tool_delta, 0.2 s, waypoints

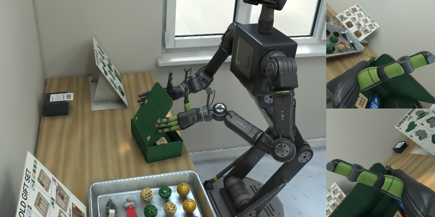R -9 801 1408, -41 17 -90, -90 10 43, 96, tips 122 2 32, 27 141 99, 5 142 113, -19 138 104, -26 64 112. L 35 807 1336, -80 19 56, 57 -4 82, 96, tips 122 -1 32, 26 -141 99, 8 -143 111, -17 -140 102, -31 -108 100. Base. Camera 1791, 1 51 86, 100 -2 0

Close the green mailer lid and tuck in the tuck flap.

R493491500503501501500t499499499i500500500m501498501r501488510l503499500 L495508501497502500499t500501500i500500500m499503503r498507507l501500500
